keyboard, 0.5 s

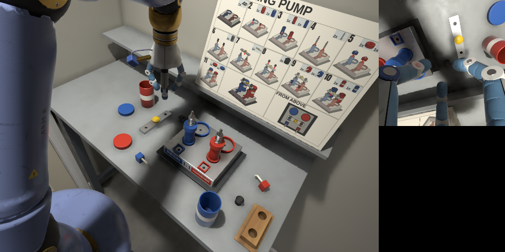R -38 402 522, 0 100 0, -4 0 100, 39, tips 0 -27 146, 24 14 147, -24 14 146. Base. Camera 589, 6 73 68, 100 -8 0

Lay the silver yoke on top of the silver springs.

> a25 f28 w25 q18
